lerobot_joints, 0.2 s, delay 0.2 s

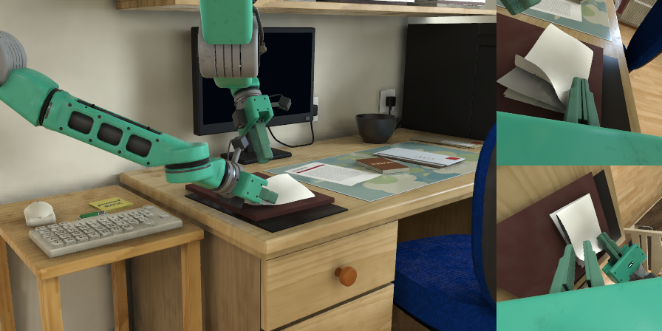R joints -7 -22 47 62 97 155 -4, 311 -264 80, -43 -32 -84, -73 -42 53, 16. L joints -80 -10 28 49 95 39 81, 223 -294 23, 65 -61 -46, -68 -73 0, 0. Torso joints 385. Base. Camera -870 -393 360, 96 14 -23, 14 -99 0
{"right_j1.pos": -6.8, "right_j2.pos": -22.0, "right_j3.pos": 47.3, "right_j4.pos": 62.3, "right_j5.pos": 96.8, "right_j6.pos": 154.8, "right_j7.pos": -3.9, "right_grip.pos": 15, "left_j1.pos": -80.4, "left_j2.pos": -10.4, "left_j3.pos": 28.5, "left_j4.pos": 48.9, "left_j5.pos": 94.9, "left_j6.pos": 39.4, "left_j7.pos": 81.4, "left_grip.pos": 0, "t1.pos": 384.9, "forward.pos": 0.0, "left.pos": 0.0, "turn_left.pos": 0.0}

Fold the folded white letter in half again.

{"right_j1.pos": -1.4, "right_j2.pos": -24.3, "right_j3.pos": 43.0, "right_j4.pos": 72.6, "right_j5.pos": 102.0, "right_j6.pos": 153.8, "right_j7.pos": 8.8, "right_grip.pos": 18, "left_j1.pos": -80.3, "left_j2.pos": -10.2, "left_j3.pos": 28.2, "left_j4.pos": 48.4, "left_j5.pos": 95.2, "left_j6.pos": 39.3, "left_j7.pos": 81.4, "left_grip.pos": 0, "t1.pos": 384.5, "forward.pos": 0.1, "left.pos": 0.0, "turn_left.pos": 0.0}
